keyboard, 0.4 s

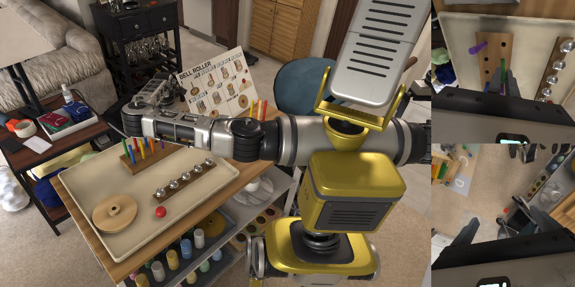R 664 564 761, 0 100 0, -100 0 3, 110. L -185 729 908, 0 100 0, 54 0 -84, 11. Base. Camera 858, 0 67 74, 100 0 0

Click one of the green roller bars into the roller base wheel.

L> d13 r42 w4 q1 x11
